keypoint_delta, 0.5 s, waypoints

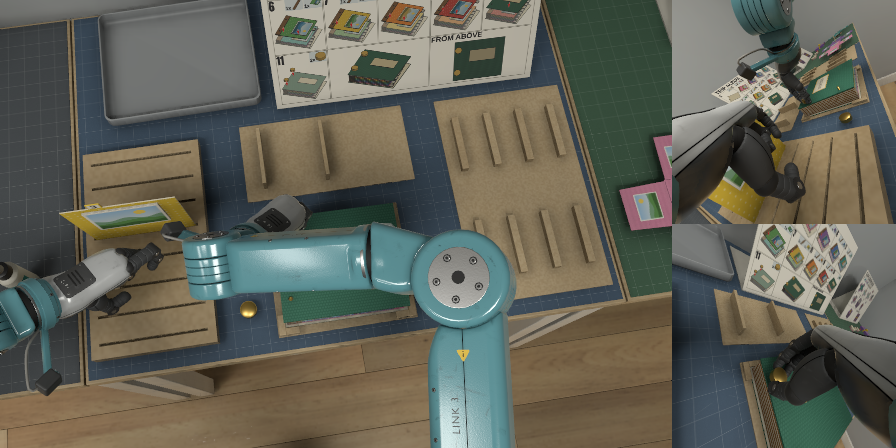R -77 922 267, 1 100 0, 66 0 76, 16, tips 15 31 124, 24 63 125, 6 61 125. L -266 897 196, 30 94 16, -67 33 -67, 27, tips 16 -18 107, 16 -77 107, 6 -43 74. Base. Camera 979, 0 95 30, 100 0 0

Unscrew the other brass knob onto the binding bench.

R501500500520500506475500494t502517494i499492498m500491496 L500500500503498503497501497t500501500i500500500m500500500
